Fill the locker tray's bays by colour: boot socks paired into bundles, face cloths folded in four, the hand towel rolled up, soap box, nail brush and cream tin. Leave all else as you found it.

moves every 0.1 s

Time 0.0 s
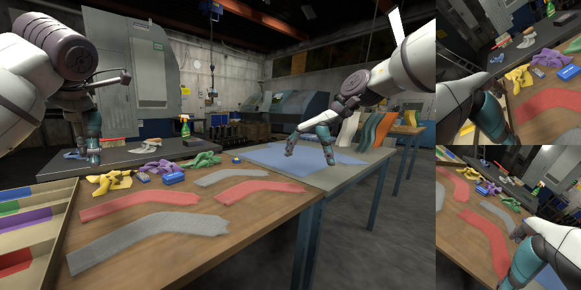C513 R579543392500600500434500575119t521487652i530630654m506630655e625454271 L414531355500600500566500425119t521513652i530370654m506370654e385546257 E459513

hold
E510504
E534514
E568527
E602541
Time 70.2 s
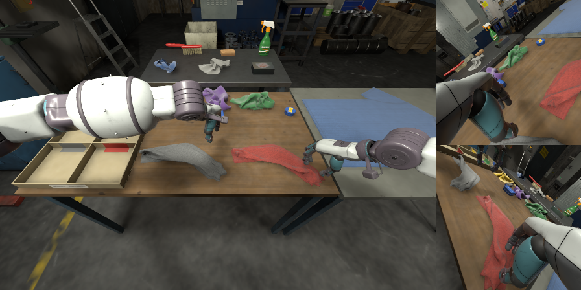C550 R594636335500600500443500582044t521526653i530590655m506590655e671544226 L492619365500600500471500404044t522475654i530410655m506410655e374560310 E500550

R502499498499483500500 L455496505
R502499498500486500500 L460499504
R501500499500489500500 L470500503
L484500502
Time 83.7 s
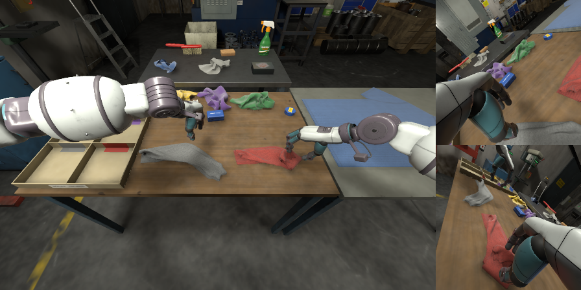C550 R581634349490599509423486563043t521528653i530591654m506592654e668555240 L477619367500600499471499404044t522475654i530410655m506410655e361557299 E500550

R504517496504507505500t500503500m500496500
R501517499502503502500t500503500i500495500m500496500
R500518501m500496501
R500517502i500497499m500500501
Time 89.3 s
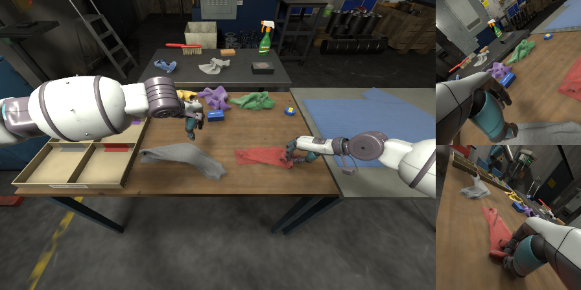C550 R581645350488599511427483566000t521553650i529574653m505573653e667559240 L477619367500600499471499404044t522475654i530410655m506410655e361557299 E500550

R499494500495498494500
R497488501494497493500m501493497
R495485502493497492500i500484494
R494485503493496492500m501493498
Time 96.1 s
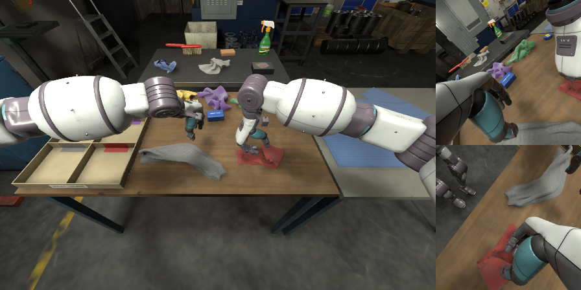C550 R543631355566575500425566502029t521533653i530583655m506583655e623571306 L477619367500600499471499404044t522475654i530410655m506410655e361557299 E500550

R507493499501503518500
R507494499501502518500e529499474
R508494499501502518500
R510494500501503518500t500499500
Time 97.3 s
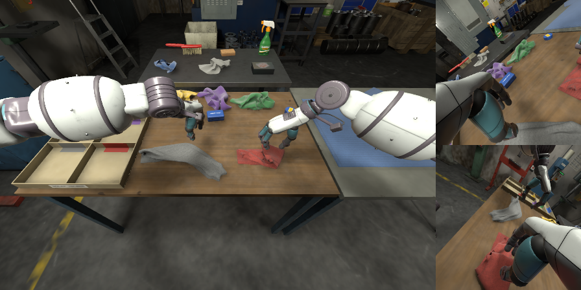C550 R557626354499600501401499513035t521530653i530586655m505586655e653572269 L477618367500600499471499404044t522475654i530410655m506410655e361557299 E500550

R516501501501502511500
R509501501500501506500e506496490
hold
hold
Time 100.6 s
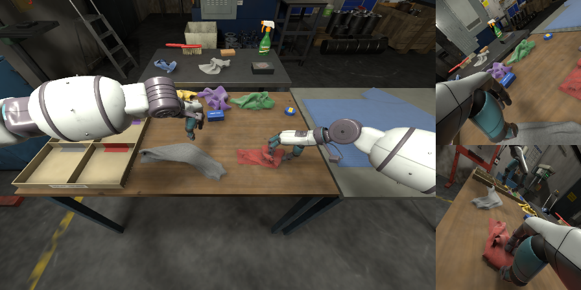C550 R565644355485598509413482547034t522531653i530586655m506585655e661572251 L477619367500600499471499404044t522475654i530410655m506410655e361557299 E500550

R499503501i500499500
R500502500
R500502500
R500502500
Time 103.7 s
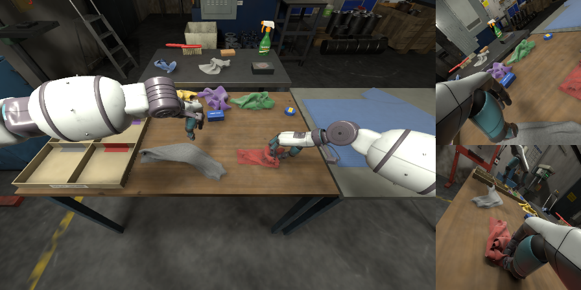C550 R565646356484598509414482547001t522550651i529571653m506572653e660573252 L477619367500600499471499404044t522475654i530410655m506410655e361557299 E500550

hold
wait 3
R500498501500500498500
R500495501500500496500
R498490501499500494500
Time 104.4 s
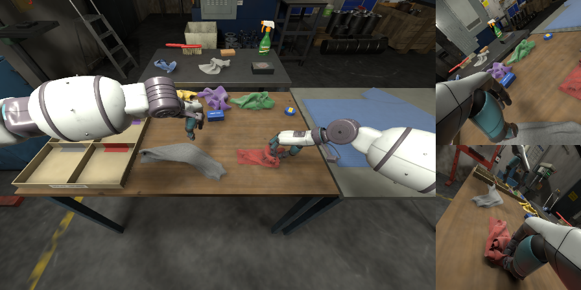C550 R565644356488599509413485547001t522550651i529571653m506572653e660573252 L477619367500600499471499404044t522475654i530410655m506410655e361557299 E500550

R496487501499500492500
R494484501500500491500
R493484501500500491500m500493498
R491483500500499491500
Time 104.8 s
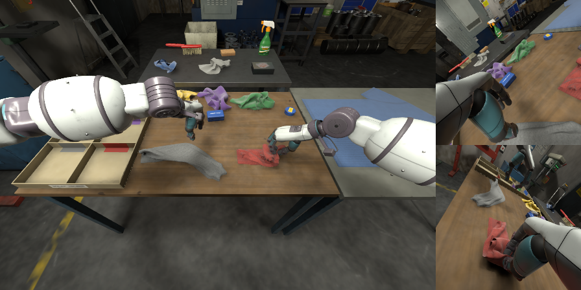C550 R563638356499600508412495547001t522550651i529571653m506571653e660571256 L477618367500600499471499404044t522475654i530410655m506410655e361557299 E500550

R491483501499500490500m500493497
R490484501499500490500t502521492m500493497
R489485501500500489500i500484495
R486486500500500489500
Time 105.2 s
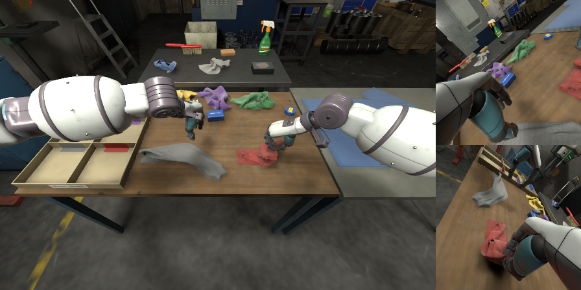C550 R559632356514599508412508547000t522550652i529571654m506571653e657571262 L477619367500600499471499404044t522475654i530410655m506410655e361557299 E500550

R486488500500500489500t503522491i500484494m501492497
R485491501497497490500i500484494
R485493502494494489500i500484493
R484495502491491489500m500492497
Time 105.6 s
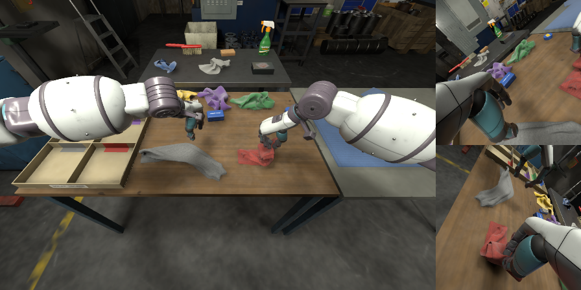C550 R554628357528596504412524541000t523549652i529570654m506570653e651572273 L477619367500600499471499404044t522475654i530410655m506410655e361557299 E500550

R483495501489490489500t502524490e475499539
R483496501489490490500
R482496501489490490500
R482499501489490489500
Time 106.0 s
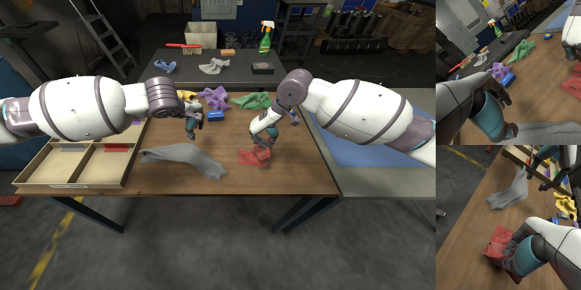C550 R548627357541591495412541524000t523549652i530570654m506569654e641573288 L477619367500600499471499404044t522475654i530410655m506410655e361557299 E500550

R483499501491490489500i500483494
R482502500494491489500
R482504500497492489500
R481506499498492489500m501492497
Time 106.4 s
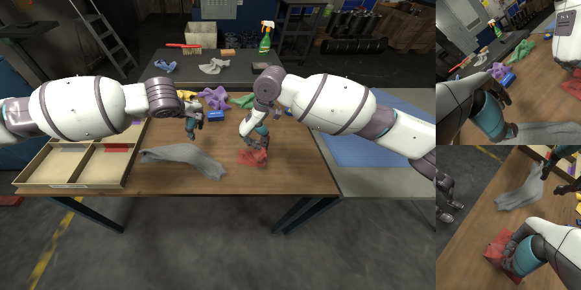C550 R542628357555583494417555510000t523549652i531569654m506569653e629573300 L477619367500600499471499404044t522475654i530410655m506410655e361557299 E500550

R481507499499492489500
R482508499499492488500t502525490
R483509500499493489500i498483493
R484510500500494490500
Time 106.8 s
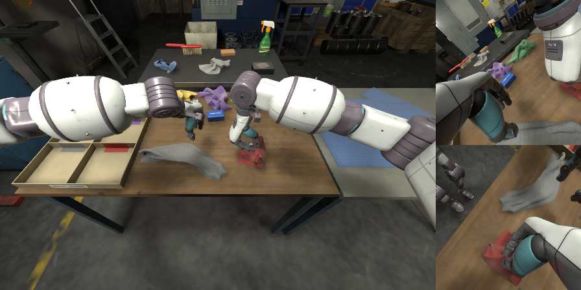C550 R535630357567574499426567500000t523549652i530569654m507568654e618574309 L477619367500600499471499404044t522475654i530410655m506410655e361557299 E500550

R486513499500494490500
R488515499500495490500
R488515499501495491500e478501513
R490513499501496493500
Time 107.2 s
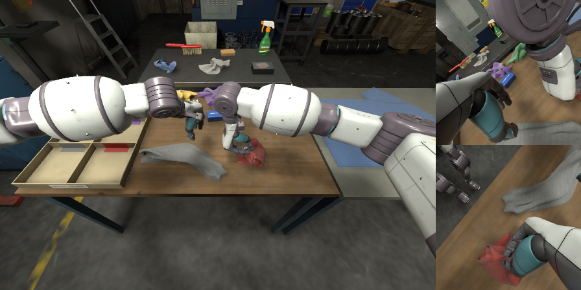C550 R531636357577564505436577496000t523549652i530569654m507568654e608575315 L477619367500600499471499404044t522475654i530410655m506410655e361557299 E500550

R494509500501497494500
R498505500
hold
hold
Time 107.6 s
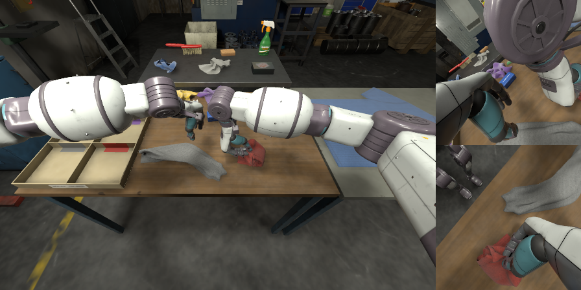C550 R530637357579561506439579495000t523549653i530569654m507568654e605575317 L477619367500600499471499404044t522475654i530410655m506410655e361557299 E500550

hold
hold
R498502500
R496503500
R493505500
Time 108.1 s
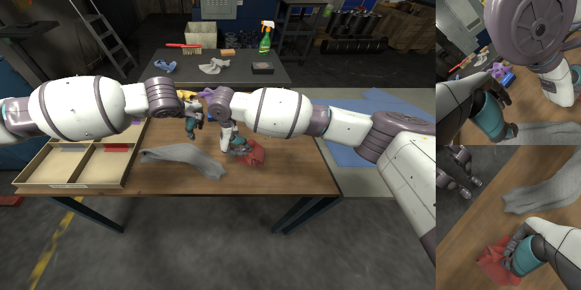C550 R529638357579561506439579495000t523549653i530569654m507568654e604575317 L477619367500600499471499404044t522475654i530410655m506410655e361557299 E500550

R492504500
R493504499
R496503500
R499502500t501519493i500488495m500496498
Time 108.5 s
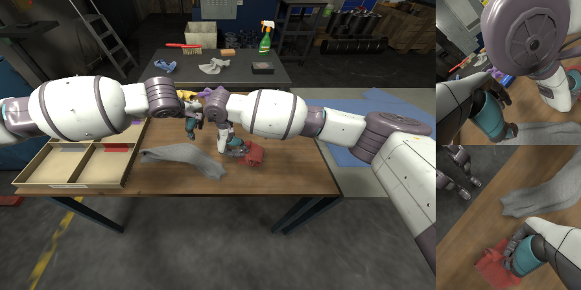C550 R526640357579561506439579495000t523549653i530569654m507568654e602577317 L477619367500600499471499404044t522475654i530410655m506410655e361557299 E500550

R501499500t499506498i500496498m499500499
R503496500t498494500i500505500m499506500
R504495501t498496501i500502501m500503501
R503494501t499492501i500505501m500506501
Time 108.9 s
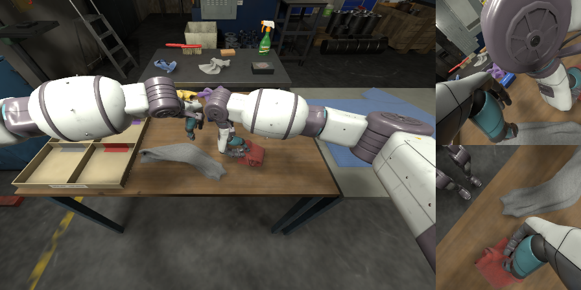C550 R527639357579561507439579495006t522545653i530572654m506572654e603576317 L477619367500600499471499404044t522475654i530410655m506410655e361557299 E500550

R500494500t500496500m500503500
R496492500t500494500i500505500m500505500e497491505
R492490500t500499500i500501500m500500501e494487507
R489487500t500497500i500503499m500503500e492486508
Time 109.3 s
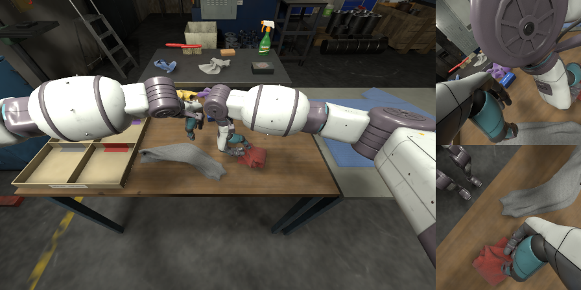C550 R527636357579561507439579495016t521540653i530576655m506576654e602573319 L477619367500600499471499404044t522475654i530410655m506410655e361557299 E500550

R487487499t500499500i500501500m500501500e490485509
R488490498t500495500i500505500m500505500e491488508
R490492499t500493500i500507500m500507500
R494495499
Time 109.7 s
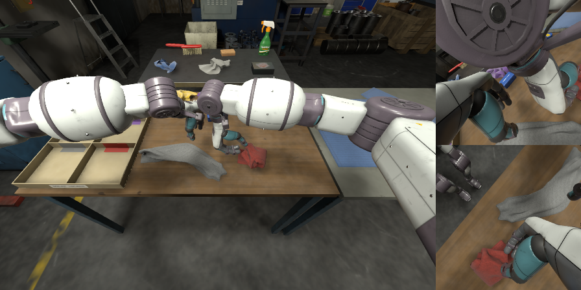C550 R521631356579561507439579495025t521535653i530581655m506581655e599568322 L477619367500600499471499404044t522475654i530410655m506410655e361557299 E500550

R498498500
hold
hold
hold
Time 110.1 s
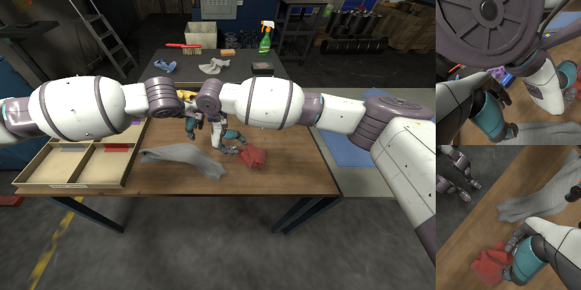C550 R521631356579561506439579495032t521532653i530584654m506584654e598568322 L477619367500600499471499404044t522475654i530410655m506410655e361557299 E500550

R506497500500501503500 L500499500500501500500i500499500m500499500
R514494500500503506500 L500498500500503500500t500501500
R525489500501506511500 L501498500500505500500t500502500i500498500m500498500
R531487500501507514500 L502498500500507500500t500501500i500499500m500499500
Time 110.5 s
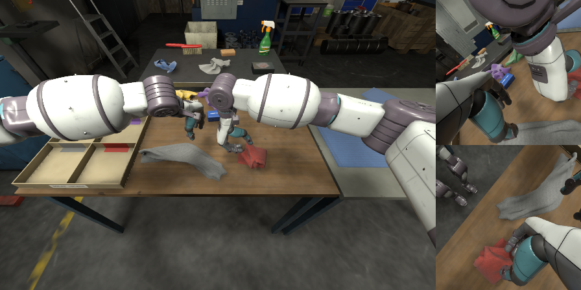C550 R527628356572569503431572499032t521532653i530584654m506584654e606568318 L477618367500600499466499406047t522476654i530408655m506408655e361557299 E500550

R534484501501508515500 L501498500500508500500t500502500i500498500m500498500
R533484499501508515500 L500499500500507500500t500501500i500499500m500499500
R533484498501508515500 L499500500500507500500t500503500i500497500m500497500
R534486497501508515500e546494463 L499500499500507500500t500501500i500499500m500499500
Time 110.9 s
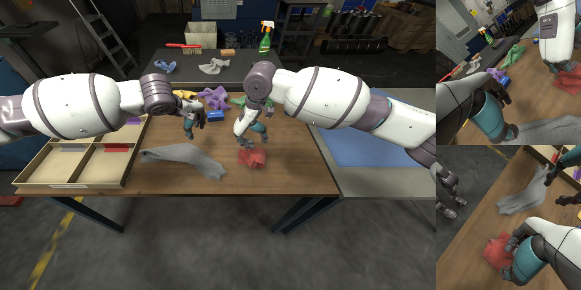C550 R540622355556583497418556509032t521532653i530584654m506584654e626567305 L477618367499600500456499410051t521477653i530406655m506406655e359556298 E500550

R534487497501508515500e544493461 L501499499500508500500t500503500i500497500m500497500
R534488496501508515500e542494459 L501499499500508500500t500501500i500499500m500499500
R534491496501508515500 L501500499500508500500t500504500i500497500m500497500
R533493496501508515500 L499501499500507500500t500501500i500499500m500499500
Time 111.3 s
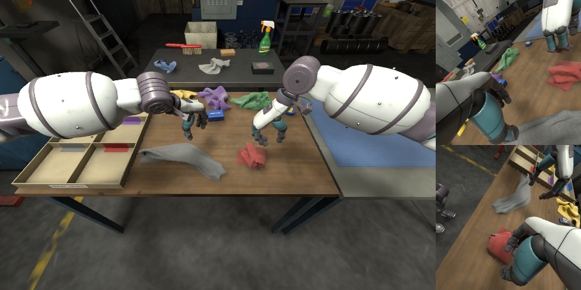C550 R552618354537593494409537519032t521532653i530584654m506584654e643565289 L477617367499600500447500415056t521480653i530404655m506404655e358555297 E500550

R531495496501508514500 L500500499500509499500t500504500i500496500m500496500
R530497496501509511500t500499500i500501500m500501500 L501501498500511500500t500501500i500499500m500499500
R529499496502509508500 L505501498500513500500t500504500i500496500m500497500
R529500496502509506500t500498500i500501500m500501500 L510501497500515500500t500501500i500499500m500499500e503494505
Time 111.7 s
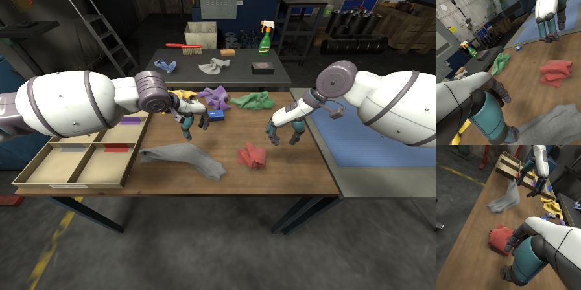C550 R563617352522597493408523531034t521531653i530585654m506585654e654563273 L478618366499600500434500425062t521483654i530401655m506401655e358554296 E500550

R528500497502509505500i500502500m500502500 L515502497500517500500t500504500i500496500m500496500
R527499497502509504500t500498500 L519502497500517500500t500501500i500499500m500499500
R527499496503509504500t500498500i500502500m500502500 L525504496499517499500t500504500i500496500m500496500
R527499495503509504500e515485468 L529506496499517499500t500502500i500499500m500499500
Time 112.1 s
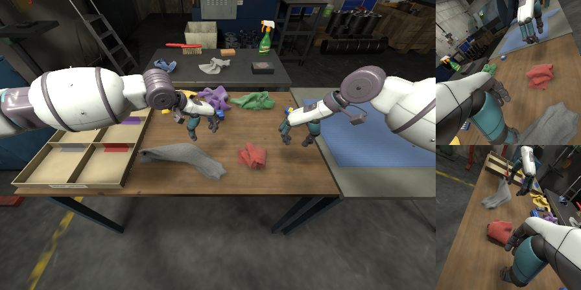C550 R574616350515599494411516543038t521529653i530587654m506587654e661560260 L487619364500600500418500443068t521486654i530398655m506398655e361553300 E500550

R528500494502509504500t501498500i500502500m500502500 L534506494499517500500t500505500i500496500m500496500
R527500495502509504500 L538505493500517500500t500502500i500499500m500499500
R526502495502509504500t500498500i500502500m500502500 L540506492500517500500t501504500i500496500m500496500
R524500495503509504500t500498500 L541505493500517500500t501502500i500498500m500498500e530505524
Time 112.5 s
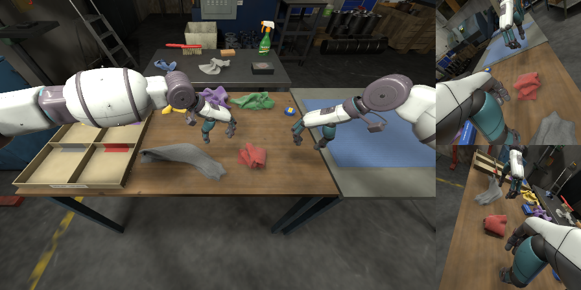C550 R585617349509599495417510555042t521527653i530589654m506589655e666555248 L502622362499600500406499465075t521489654i530394655m506395655e371556309 E500550

R523500494503509504500t500498500i500502500m500502500 L543504492500517500500t500505500i500495500m500495500e534504525
R524501493503509505500t500498500 L547505491500517500500t500502500i500498500m500498500e538506525
R524500493503509505500t500498500m500502500 L550504491500517499500t500505500i500496500m500496500e542507524
R523501492502508504500t500498500i500501500 L550506491500517499500t500502500e543508523
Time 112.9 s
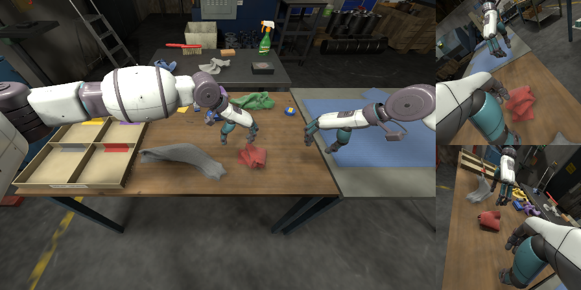C550 R594617346503600498424503565046t521525653i530591654m506592655e669548236 L521623358500600500401500488083t521494654i530390655m506391655e387558319 E500550

R519500493502507503500 L541506493500514500500t500505500i500495500m500495500
R514500495501505502500 L529506495500510500500t500507500i500493500m500493500
R507499498501503502500 L514502498t500507500i499493500m500493500
hold
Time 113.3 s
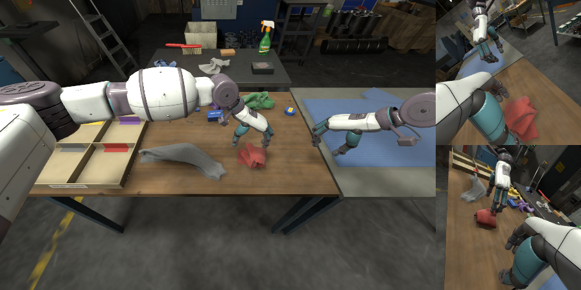C550 R598617344499600500428499570047t521524653i530592654m506592655e670544229 L531625356499600500400499500098t521501654i530382655m506383655e398560324 E500550

R499500500500500500500 L499499500500500500500
hold
hold
hold
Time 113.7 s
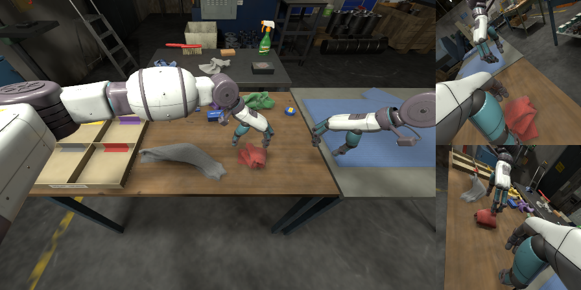C550 R598617344500600500428500570047t521524653i530592654m506592655e670544229 L531625356499600500400499501100t521502654i529382655m506382655e399560324 E500550

L506506499500502499500t500503500i500498500m500497500
L512512499500504499500i500497500
L518519498499505500500t500506500i500494500m500494500
L520520499500506500500t500502500i500498500m500497500
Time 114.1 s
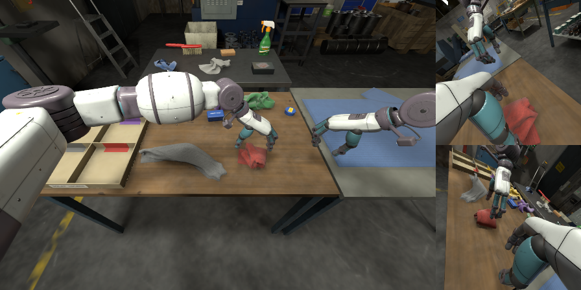C550 R598617344500600500428500570047t521524653i530592654m506592655e671544229 L536630355500600500400500506111t521508654i530376655m505377655e403563325 E500550

L515522499500506500500t500504500i500497500m500495500e517512503
L507521499500504500500t500503499i500497499e509510501
L501520499e504510499
L499521499m500498500e502511498
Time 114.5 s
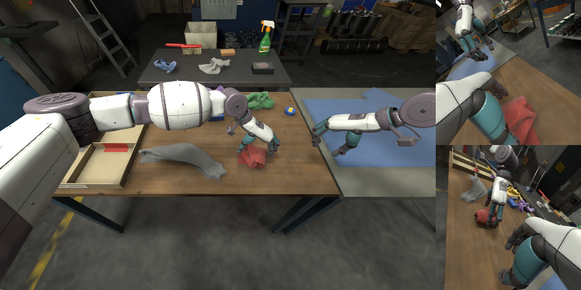C550 R598617344500600500428500570047t521524653i530592654m506592655e670544229 L539638355500600499401500511115t521511653i529377656m505374655e408568326 E500550

L500518501e501510497
L500518501e502509497
L500516501e501508498
L500511501e501505499
